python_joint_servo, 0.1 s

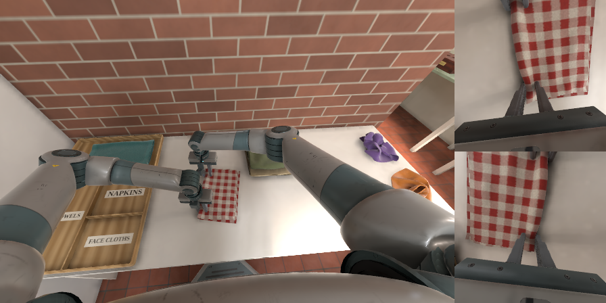R joints 65 2 -98 65 69 -74 -102, 609 46 815, -1 -5 -100, 18 98 -5, 27. L joints 65 27 -111 112 55 -68 86, 420 77 814, -1 -6 -100, -17 -98 6, 26. Torso joints 861. Base. Head -7 51. Camera 131 -7 1581, 63 -7 -78, -11 -99 0
right.servo_j([1.134, 0.036, -1.713, 1.126, 1.211, -1.300, -1.782])
right.gripper.move(0.027)
left.servo_j([1.133, 0.468, -1.933, 1.963, 0.964, -1.191, 1.498])
left.gripper.move(0.026)
torso.move(0.861)
base.move(0.000, 0.000, 0.000)
head.move(-0.114, 0.884)

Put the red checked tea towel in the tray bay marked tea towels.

right.servo_j([1.130, 0.046, -1.716, 1.132, 1.210, -1.299, -1.784])
right.gripper.move(0.021)
left.servo_j([1.130, 0.455, -1.932, 1.956, 0.964, -1.198, 1.504])
left.gripper.move(0.021)
